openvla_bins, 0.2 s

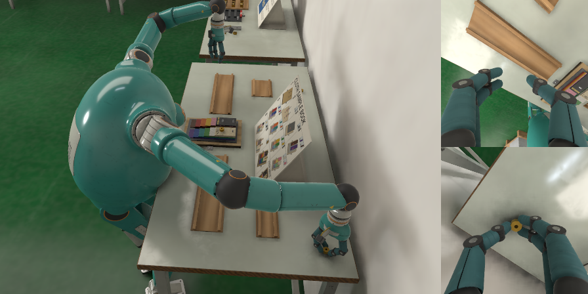R 323 310 1111, -1 77 64, -70 -47 55, 9, tips 0 -13 145, 12 14 146, -12 12 146. L -16 -417 1705, -1 77 64, 44 57 -69, 40, tips 0 29 145, 12 -28 146, -12 -28 146. Base. Camera 1813, 1 -77 -64

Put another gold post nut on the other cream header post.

127 124 124 128 128 128 0 128 128 128 128 128 128 128 128 128 128 128 128 128 128 128 80 128 128 128 128 128 128 128 128 128 128 128 128
